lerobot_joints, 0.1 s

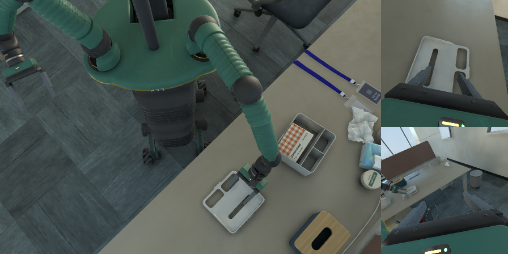R joints 94 14 -3 131 52 80 37, 238 -434 358, 81 30 -50, 30 -95 -9, 110. L joints 20 69 -7 80 69 43 50, 606 281 48, 36 -45 -82, -78 -63 0, 79. Torso joints 680. Base. Camera 751 133 1432, -31 -2 -95, 9 99 -5
{"right_j1.pos": 94.1, "right_j2.pos": 14.1, "right_j3.pos": -2.8, "right_j4.pos": 131.0, "right_j5.pos": 52.3, "right_j6.pos": 79.8, "right_j7.pos": 36.6, "right_grip.pos": 100, "left_j1.pos": 19.6, "left_j2.pos": 68.9, "left_j3.pos": -6.6, "left_j4.pos": 80.1, "left_j5.pos": 68.7, "left_j6.pos": 42.9, "left_j7.pos": 50.0, "left_grip.pos": 72, "t1.pos": 680.0, "forward.pos": 0.0, "left.pos": 0.0, "turn_left.pos": 0.0}

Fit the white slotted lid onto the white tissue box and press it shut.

{"right_j1.pos": 94.1, "right_j2.pos": 14.1, "right_j3.pos": -2.8, "right_j4.pos": 131.0, "right_j5.pos": 52.3, "right_j6.pos": 79.9, "right_j7.pos": 36.6, "right_grip.pos": 100, "left_j1.pos": 19.5, "left_j2.pos": 71.4, "left_j3.pos": -6.4, "left_j4.pos": 78.6, "left_j5.pos": 70.1, "left_j6.pos": 42.2, "left_j7.pos": 48.5, "left_grip.pos": 72, "t1.pos": 680.0, "forward.pos": 0.0, "left.pos": 0.0, "turn_left.pos": 0.0}
